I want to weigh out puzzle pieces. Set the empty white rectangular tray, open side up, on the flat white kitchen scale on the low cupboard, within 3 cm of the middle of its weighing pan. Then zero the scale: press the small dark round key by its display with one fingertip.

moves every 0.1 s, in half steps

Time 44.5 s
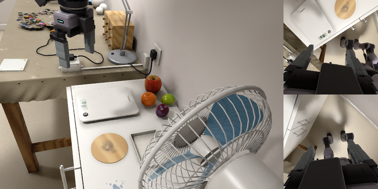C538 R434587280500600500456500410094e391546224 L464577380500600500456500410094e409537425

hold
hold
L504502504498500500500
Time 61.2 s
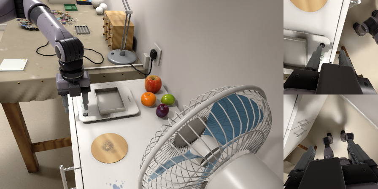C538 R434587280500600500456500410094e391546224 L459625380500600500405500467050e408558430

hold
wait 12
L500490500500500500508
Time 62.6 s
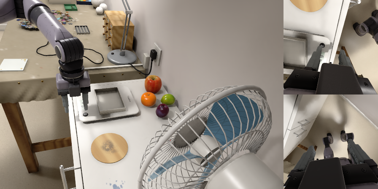C538 R434587280500600500456500410094e391546224 L459625380500600500405500467050e408558430

L498480500500500500515
L498468500e498502502
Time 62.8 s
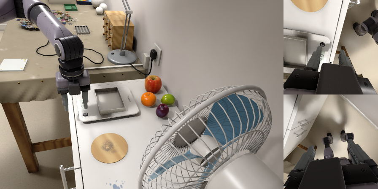C538 R434587280500600500456500410094e391546224 L459624380500600500405500467050e408558430

L500456500500500500514e496504502
L500448500
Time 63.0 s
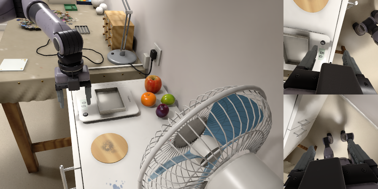C538 R434587280500600500456500410094e391546224 L459618380501600500405501467072e407558430

L498444500500500502508
L500440500
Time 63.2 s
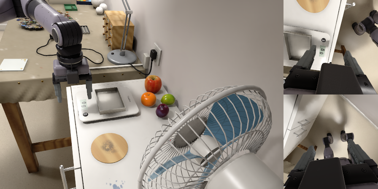C538 R434587280500600500456500410094e391546224 L458612380500600500405500467080e407558430

L502440500500500500507
L502444500
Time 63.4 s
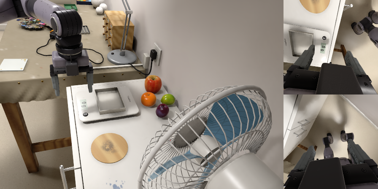C538 R434587280500600500456500410094e391546224 L459605380500600500405500467087e407558430

L500452500500500500507
L500466500
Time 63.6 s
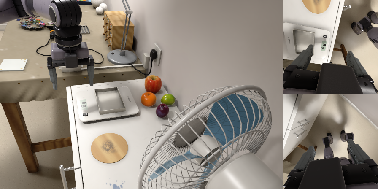C538 R434587280500600500456500410094e391546224 L459599380500600500405500467094e408558430

L500478502
L500490502
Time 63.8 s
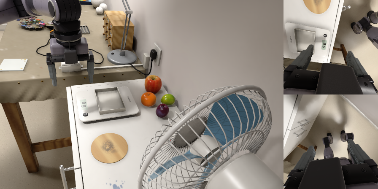C538 R434587280500600500456500410094e391546224 L459597380500600500405500467094e409558430

hold
hold
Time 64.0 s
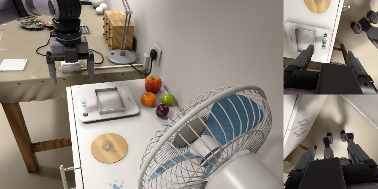C538 R434587280500600500456500410094e391546224 L459596380500600500405500467094e409558430

L500500500
hold
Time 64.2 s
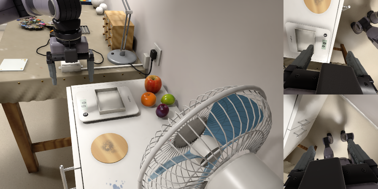C538 R434587280500600500456500410094e391546224 L459596380500600500405500467094e409558430

hold
hold
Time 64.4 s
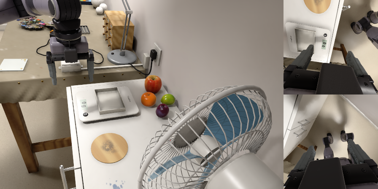C538 R434587280500600500456500410094e391546224 L459596380500600500405500467094e409558430

hold
hold
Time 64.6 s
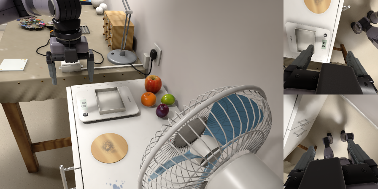C538 R434587280500600500456500410094e391546224 L459596380500600500405500467094e409558430

done
